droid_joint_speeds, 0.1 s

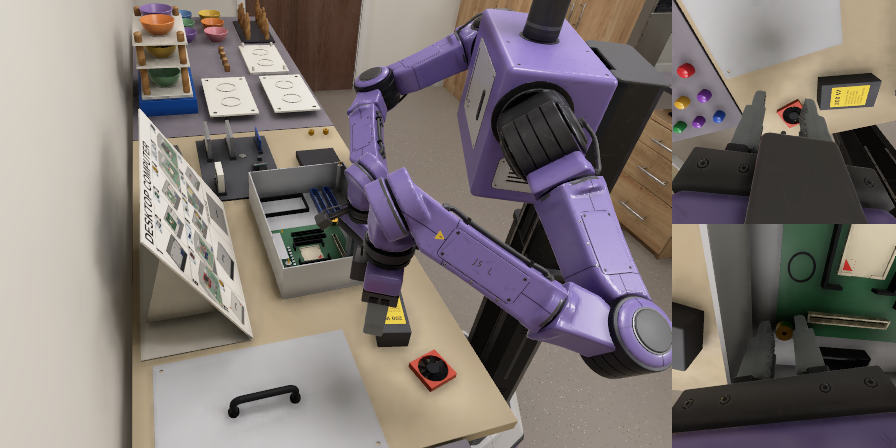R joints 62 -8 86 86 -83 -107 -92, 315 156 33, 0 0 -100, 66 -75 0, 24. L joints 138 130 51 140 -50 -146 71, 280 420 170, 0 0 -100, -7 -100 0, 40. Torso joints 785. Base. Camera 328 928 740, 4 -78 -62, -99 -11 8

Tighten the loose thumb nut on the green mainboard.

[-0.10, 0.01, 0.09, 0.02, -0.04, -0.14, -2.05, 0.75, -0.01, -0.02, 0.02, 0.01, 0.02, 0.00, 0.02, 0.58, -0.003, 0.000, 0.000, 0.00]
